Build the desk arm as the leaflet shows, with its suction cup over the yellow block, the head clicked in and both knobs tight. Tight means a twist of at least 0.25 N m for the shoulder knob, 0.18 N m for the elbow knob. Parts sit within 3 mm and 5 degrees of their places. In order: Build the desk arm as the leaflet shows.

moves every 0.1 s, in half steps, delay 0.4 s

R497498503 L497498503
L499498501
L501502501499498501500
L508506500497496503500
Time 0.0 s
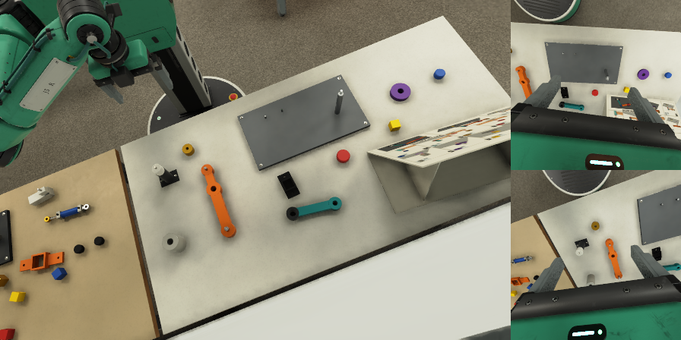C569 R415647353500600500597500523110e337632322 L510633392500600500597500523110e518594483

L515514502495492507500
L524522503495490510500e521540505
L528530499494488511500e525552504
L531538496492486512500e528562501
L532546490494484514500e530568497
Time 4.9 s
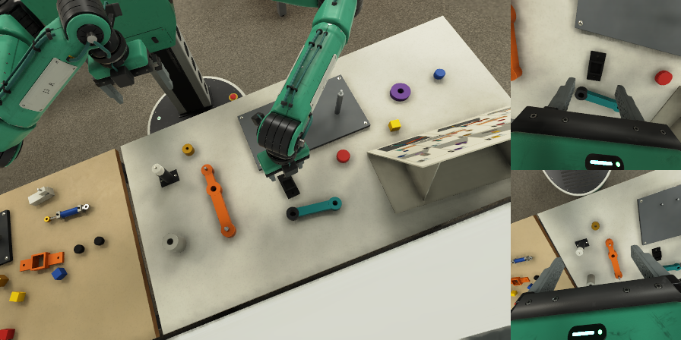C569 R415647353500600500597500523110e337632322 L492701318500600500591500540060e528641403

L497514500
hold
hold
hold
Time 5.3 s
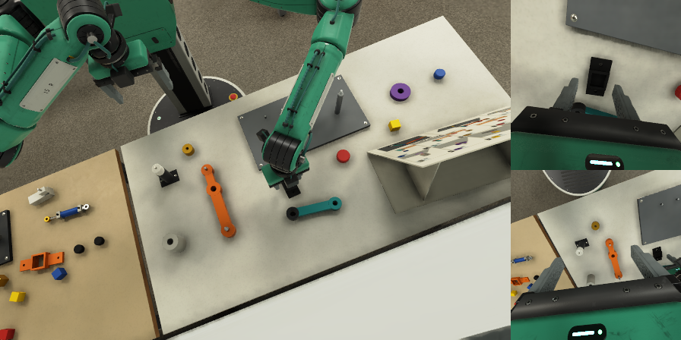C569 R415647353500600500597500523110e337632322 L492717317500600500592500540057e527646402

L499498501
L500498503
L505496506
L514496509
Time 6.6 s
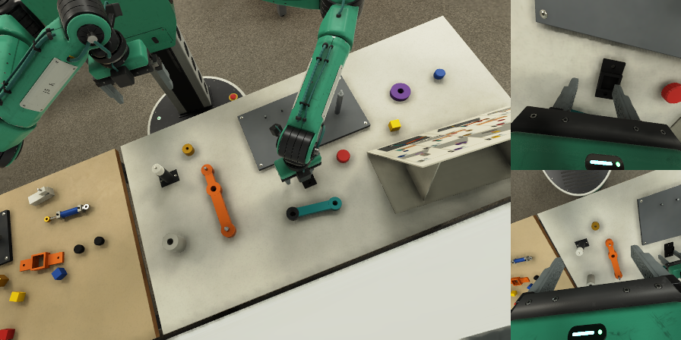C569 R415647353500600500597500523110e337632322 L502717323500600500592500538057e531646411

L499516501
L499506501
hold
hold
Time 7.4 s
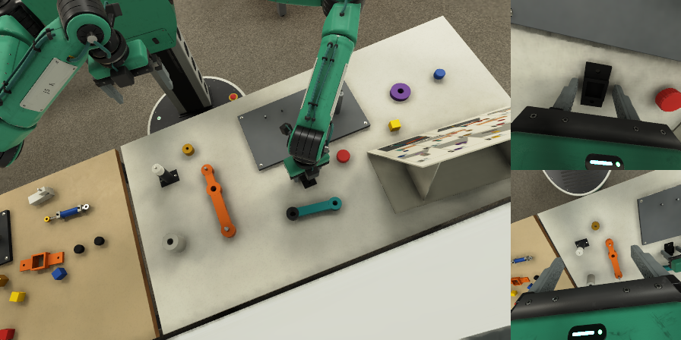C569 R415647353500600500597500523110e337632322 L506723325500600500593500538057e531647412

L496498501500500500460
L499498501500500500490
L499498501500500500490
L499498501500500500490
hold
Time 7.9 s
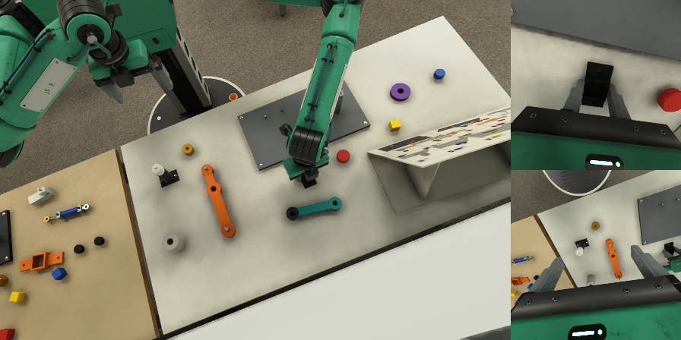C569 R415647353500600500597500523110e337632322 L505724324500600500593500538037e531647412

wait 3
L499496501
L497492500
L497486500
L499480501499502499500
L499472501499506499500
L497466503500510500500
L494460503500518500500
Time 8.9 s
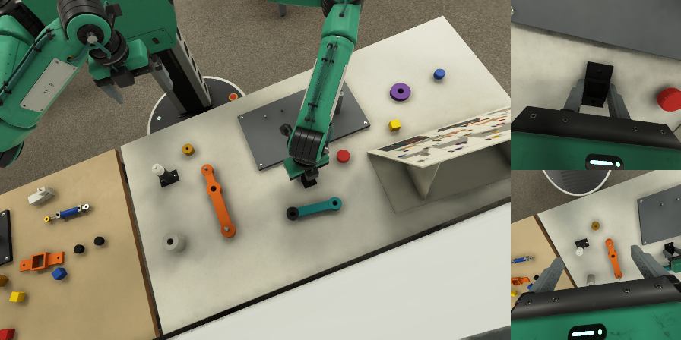C569 R415647353500600500597500523110e337632322 L505723324500600500593500538037e531647412

L494458505500524500500
L491458517500530500500
L486464526500534500500
L481476536500536500500
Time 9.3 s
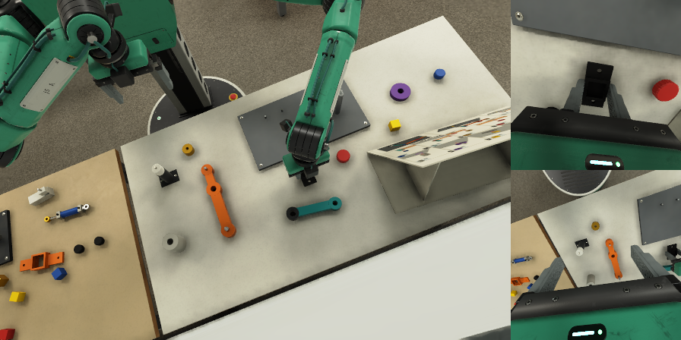C569 R415647353500600500597500523110e337632322 L505716324500600500595500530037e532645413

L481486542500536500500
L479492546500536500500e509496527
L479494549500536500500e507490532
L478494550500536500500e508496530
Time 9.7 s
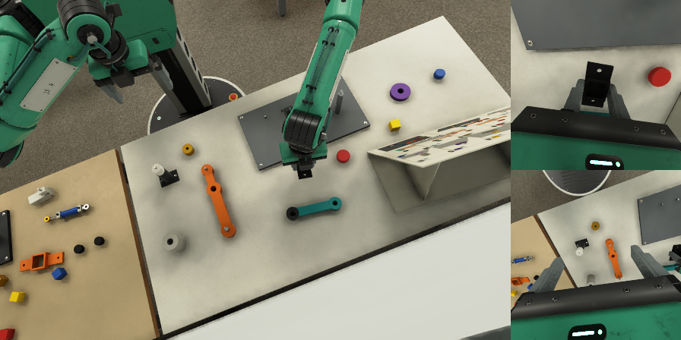C569 R415647353500600500597500523110e337632322 L503710329500600499600500507037e533643417

L478496550500536500500e506502527
L479496549503536500500
L479498549501534501500
L478498547500534500500
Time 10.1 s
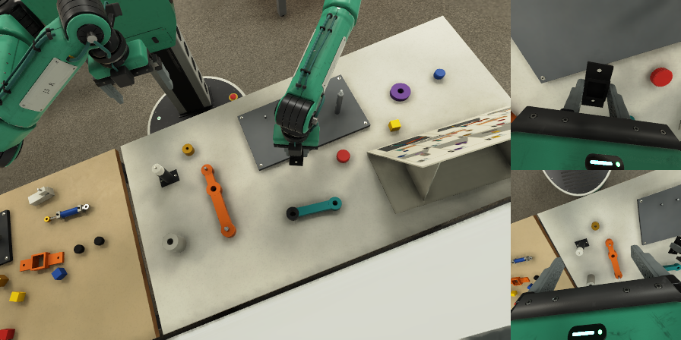C569 R415647353500600500597500523110e337632322 L499709339500600499598500481037e535642424

L476498548500536500500
L478498547500536500500
L479498549500536500500
L479498549500534500500
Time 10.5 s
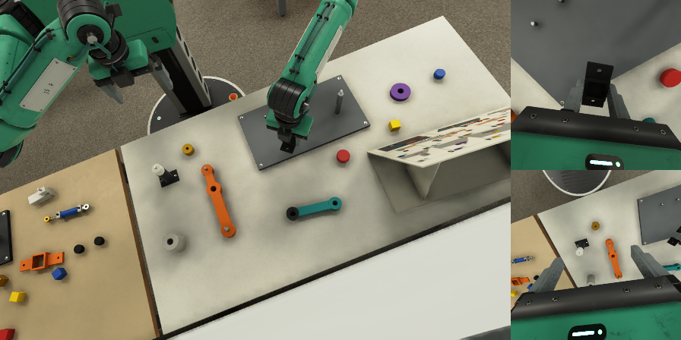C569 R415647353500600500597500523110e337632322 L495709349499600499590500456037e537643431

L479498549500534500500
L479496549501536499500
L478496547501536499500
L478496547500536500500
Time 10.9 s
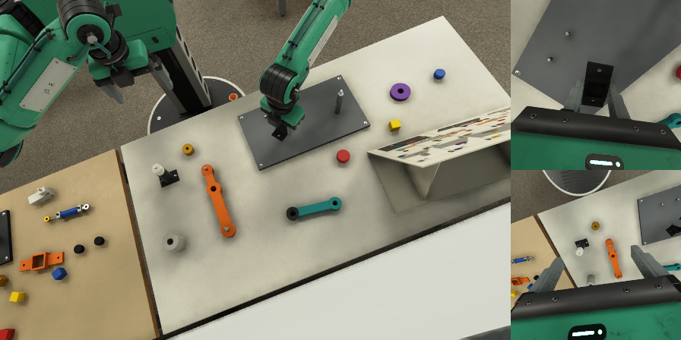C569 R415647353500600500597500523110e337632322 L490709358499600499576500435037e538643439

L478500547500534500500
L478506544500532500500
L483516537501528501500
L488524522501522501500
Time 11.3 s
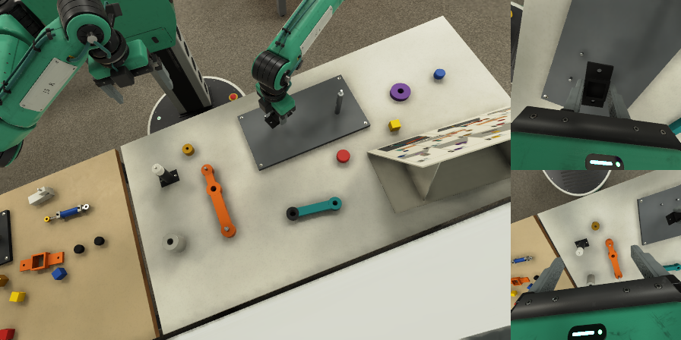C569 R415647353500600500597500523110e337632322 L486708368500600500556500417037e538644445

L492528510500514500500
L497524503500508500500
L499518501
L499512501
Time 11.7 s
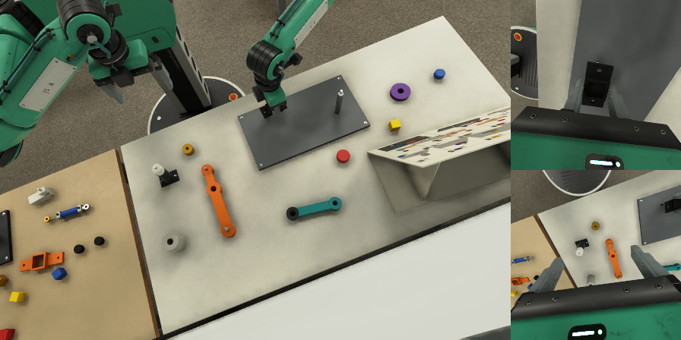C569 R415647353500600500597500523110e337632322 L483712375499600500538500407037e538644450

L499506501
hold
hold
hold
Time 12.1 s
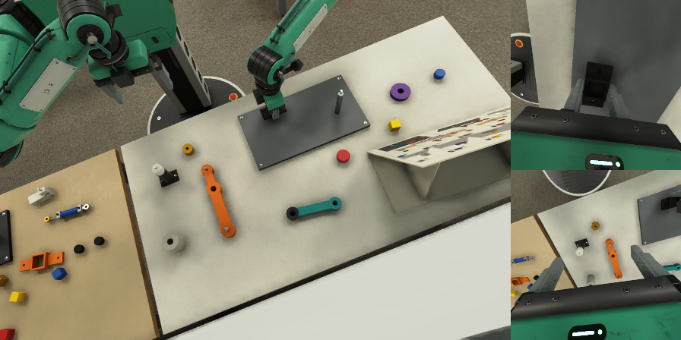C569 R415647353500600500597500523110e337632322 L483716376499600500535501406037e538645449

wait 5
L497498500499500499500
L497500500
L497502500500500497500
L499502501
L499504501
L499506501
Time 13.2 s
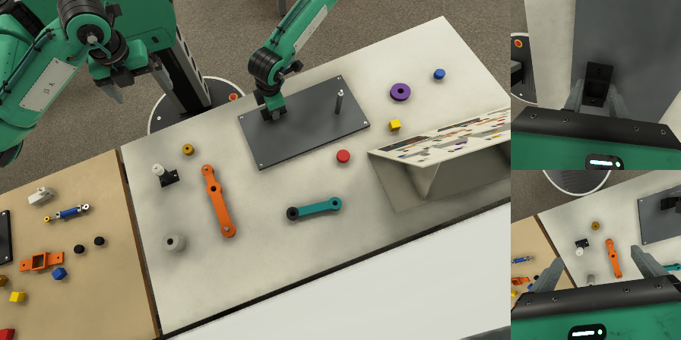C569 R415647353500600500597500523110e337632322 L483717375499600500535500406037e538646449

L497506503
L497506503
L499504501
Re500502500 L497504500e500494494
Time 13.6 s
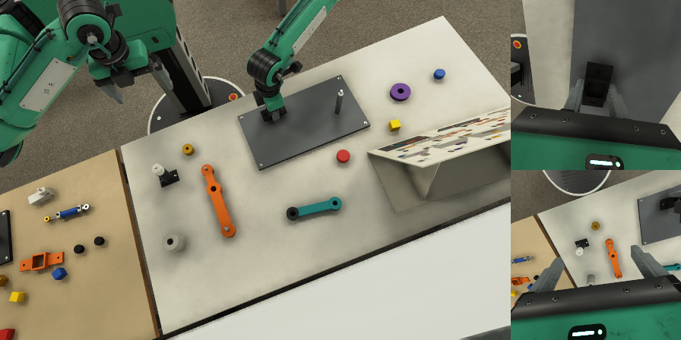C569 R415647353500600500597500523110e337632322 L483718375500600500535500406037e538646448

L497504500
L497504500
L497506503
L497504503
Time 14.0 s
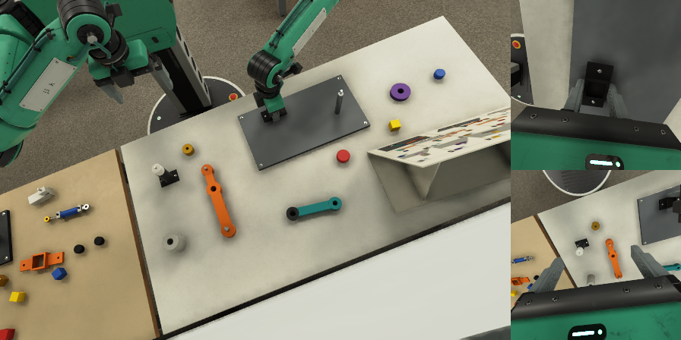C569 R415647353500600500597500523110e337632322 L483720375500600500535500406037e538646448

L499498501
hold
hold
hold
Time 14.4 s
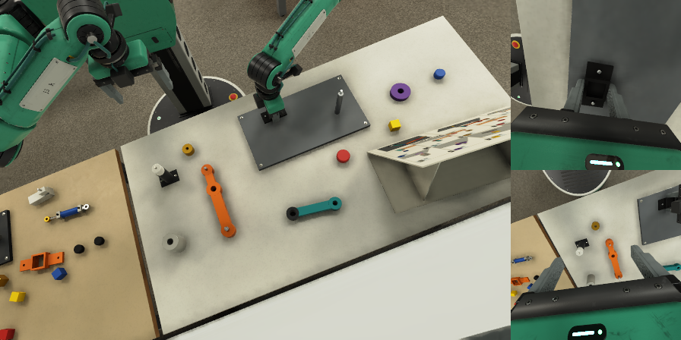C569 R415647353500600500597500523110e337632322 L483721375500600500535500406037e538645447

hold
hold
L497498503500500500514
L497498503500500500513
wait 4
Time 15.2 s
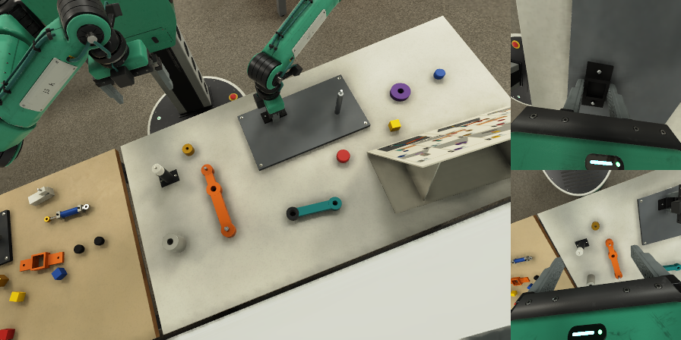C569 R415647353500600500597500523110e337632322 L483721375500600500535500406051e538646447

L499494501
L500488500
L500478500
L497468500500502500500
L497458503
L501450501500502500500
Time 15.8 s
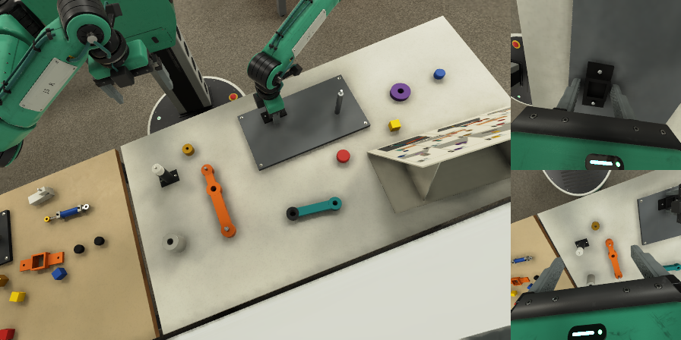C569 R415647353500600500597500523110e337632322 L483720375500600500535500406050e538645447

L511440501500502500500
L523432495500504500500
L538430495
L548428494500502500500
